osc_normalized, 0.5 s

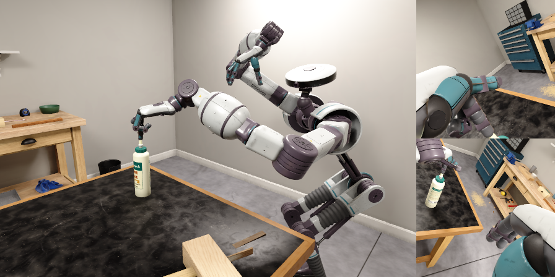R 502 76 437, 0 0 -100, 100 0 0, 119, tips 21 -13 152, 30 130 154, 6 130 155. L 940 363 251, 35 0 -94, -90 -29 -33, 0, tips 74 -103 112, 25 -65 155, 8 -55 93. Camera 721 1397 557, -3 -96 -29, -100 3 1

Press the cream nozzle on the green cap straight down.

[0.000, 0.000, 0.000, 0.000, 0.000, 0.000, -1.00, 0.000, 0.000, 0.000, 0.000, 0.000, 0.000, 0.000, 0.000, 0.000, 0.005, 0.006, 0.124, 0.000, 0.000, 0.000, 1.00, 0.000, 0.001, 0.000, 0.010, 0.025, -0.013, 0.000, 0.000, 0.000]
